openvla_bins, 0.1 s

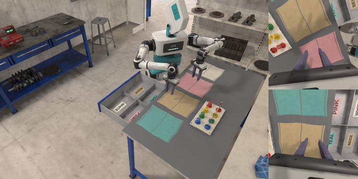R 303 20 1600, 2 74 68, -70 -47 53, 48. L 548 -107 1650, 2 73 68, -53 -57 63, 48. Base. Camera 2052, -2 -74 -67

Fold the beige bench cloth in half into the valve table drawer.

131 135 124 128 127 127 95 118 139 129 129 122 122 96 128 128 128
